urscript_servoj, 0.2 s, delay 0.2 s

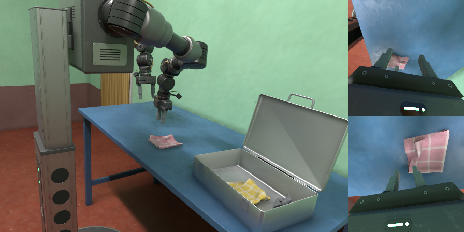R joints 73 -12 -108 75 -65 -12 -6, 425 103 112, 0 13 -99, 3 -99 -13, 34. L joints 90 50 -117 116 -54 -7 64, 434 286 192, 1 -21 -98, 100 4 0, 70. Torso joints 881. Base. Camera -268 -1038 541, 54 79 -29, 84 -54 8
servoj([1.2727, -0.2029, -1.8785, 1.3084, -1.1289, -0.2088, -0.1084]) # right
rq_move(175) # right
servoj([1.5682, 0.8717, -2.0401, 2.0227, -0.9498, -0.1153, 1.1137]) # left
rq_move(93) # left
set_torso([0.881])
set_base([0.000, 0.000, 0.0000])

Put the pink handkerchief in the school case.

servoj([1.2626, -0.0866, -1.8953, 1.4358, -1.1303, -0.2565, -0.1018]) # right
servoj([1.5681, 0.8740, -2.0405, 2.0230, -0.9489, -0.1154, 1.1112]) # left
set_base([0.000, 0.000, 0.0001])
